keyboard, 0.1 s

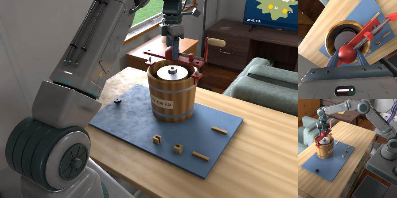R 65 425 935, -1 100 1, 27 1 -96, 53. Base. Camera 705, -3 56 83, 100 5 0

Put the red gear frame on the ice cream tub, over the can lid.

> f1 x10
